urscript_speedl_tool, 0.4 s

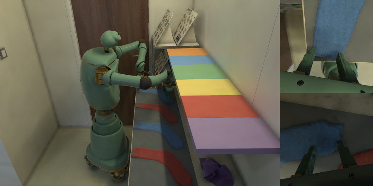R 204 872 1476, 8 100 3, 35 0 -94, 45. L -21 869 1692, -1 100 1, -21 0 -98, 45. Base. Camera 1767, -2 49 87, 100 3 0

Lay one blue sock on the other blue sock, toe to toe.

speedl(in_tool([0.026, 0.008, 0.045, 0.01, -0.20, 0.00]), a=5) # right
rq_move(151) # right
speedl(in_tool([-0.002, -0.001, 0.052, 0.00, 0.00, 0.00]), a=5) # left
rq_move(151) # left
set_base([0.000, 0.000, 0.000])
